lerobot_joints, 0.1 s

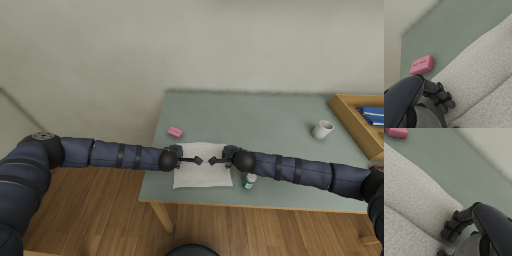R joints 50 43 -88 106 16 -63 80, 499 -155 17, 0 0 -100, 100 2 0, 18, tips 16 33 123, 23 66 124, 6 66 124, -10 40 63, -21 39 57. L joints 67 27 -109 100 22 -66 97, 502 60 17, 0 0 -100, -100 5 0, 26, tips 15 -27 124, 23 -68 125, 6 -68 125, -10 -40 63, -22 -40 57. Torso joints 808. Base. Head 0 49. Camera 127 0 677, 66 0 -75, 0 -100 0
{"right_j1.pos": 50.4, "right_j2.pos": 43.5, "right_j3.pos": -88.4, "right_j4.pos": 106.0, "right_j5.pos": 16.2, "right_j6.pos": -63.2, "right_j7.pos": 80.5, "right_grip.pos": 19, "right_thumb_x.pos": 15.8, "right_thumb_y.pos": 32.9, "right_thumb_z.pos": 122.7, "right_index_x.pos": 23.2, "right_index_y.pos": 66.1, "right_index_z.pos": 124.3, "right_middle_x.pos": 6.3, "right_middle_y.pos": 66.5, "right_middle_z.pos": 123.9, "right_ring_x.pos": -9.8, "right_ring_y.pos": 39.9, "right_ring_z.pos": 63.3, "right_little_x.pos": -21.1, "right_little_y.pos": 39.3, "right_little_z.pos": 57.3, "left_j1.pos": 66.6, "left_j2.pos": 27.0, "left_j3.pos": -108.6, "left_j4.pos": 100.4, "left_j5.pos": 21.6, "left_j6.pos": -65.7, "left_j7.pos": 96.7, "left_grip.pos": 28, "left_thumb_x.pos": 15.3, "left_thumb_y.pos": -26.5, "left_thumb_z.pos": 124.2, "left_index_x.pos": 23.4, "left_index_y.pos": -68.3, "left_index_z.pos": 125.0, "left_middle_x.pos": 6.2, "left_middle_y.pos": -67.7, "left_middle_z.pos": 125.1, "left_ring_x.pos": -10.0, "left_ring_y.pos": -40.4, "left_ring_z.pos": 63.4, "left_little_x.pos": -21.8, "left_little_y.pos": -40.3, "left_little_z.pos": 57.5, "t1.pos": 807.7, "forward.pos": 0.0, "left.pos": 0.0, "turn_left.pos": 0.0, "pan.pos": 0.0, "tilt.pos": 48.7}

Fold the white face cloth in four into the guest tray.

{"right_j1.pos": 50.4, "right_j2.pos": 43.4, "right_j3.pos": -88.4, "right_j4.pos": 105.8, "right_j5.pos": 16.2, "right_j6.pos": -63.1, "right_j7.pos": 80.5, "right_grip.pos": 9, "right_thumb_x.pos": 16.2, "right_thumb_y.pos": 39.9, "right_thumb_z.pos": 120.8, "right_index_x.pos": 22.5, "right_index_y.pos": 62.1, "right_index_z.pos": 123.7, "right_middle_x.pos": 6.3, "right_middle_y.pos": 62.7, "right_middle_z.pos": 123.1, "right_ring_x.pos": -9.8, "right_ring_y.pos": 40.0, "right_ring_z.pos": 60.4, "right_little_x.pos": -20.2, "right_little_y.pos": 39.3, "right_little_z.pos": 54.9, "left_j1.pos": 66.5, "left_j2.pos": 27.1, "left_j3.pos": -108.6, "left_j4.pos": 100.1, "left_j5.pos": 21.5, "left_j6.pos": -65.4, "left_j7.pos": 96.7, "left_grip.pos": 29, "left_thumb_x.pos": 14.9, "left_thumb_y.pos": -26.6, "left_thumb_z.pos": 124.7, "left_index_x.pos": 23.4, "left_index_y.pos": -68.1, "left_index_z.pos": 126.0, "left_middle_x.pos": 6.2, "left_middle_y.pos": -67.2, "left_middle_z.pos": 125.6, "left_ring_x.pos": -10.1, "left_ring_y.pos": -40.2, "left_ring_z.pos": 65.0, "left_little_x.pos": -21.7, "left_little_y.pos": -40.3, "left_little_z.pos": 58.7, "t1.pos": 807.5, "forward.pos": 0.0, "left.pos": 0.0, "turn_left.pos": 0.0, "pan.pos": 0.0, "tilt.pos": 48.7}
